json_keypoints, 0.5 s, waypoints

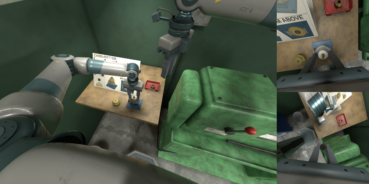R 486 10 1262, 0 0 -100, 87 -48 0, 25. L 526 189 937, 0 0 -100, 3 -100 0, 56. Base. Head 18 52. Camera 128 25 1559, 58 19 -79, 31 -95 0
{"right": {"points": [485.6, 10.1, 1382.1, 466.5, 20.7, 1262.0, 505.4, -0.9, 1262.2]}, "left": {"points": [525.9, 189.5, 1057.3, 526.9, 151.1, 937.4, 524.8, 227.4, 937.2]}, "base": [0.0, 0.0, 0.000], "head": [0.315, 0.908]}

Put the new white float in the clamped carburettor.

{"right": {"points": [485.2, 9.5, 1382.4, 470.2, 18.0, 1262.3, 501.3, 0.8, 1262.4]}, "left": {"points": [513.4, 225.6, 1111.8, 515.7, 171.5, 991.8, 512.7, 279.7, 991.8]}, "base": [0.1, 0.1, 0.000]}
